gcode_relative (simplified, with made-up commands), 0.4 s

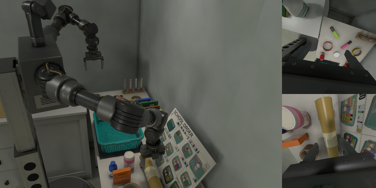R 450 -477 953, -1 0 -100, 99 -11 -1, 72. L 401 379 1122, 0 0 -100, 100 -10 0, 110. Base. Camera 37 -1157 1820, 38 77 -51, 91 -42 4

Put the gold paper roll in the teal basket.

T1 G91 G1 X-0.3 Y-6.9 Z-5.7 A0.4 B-0.1 C-1.4 S72.0
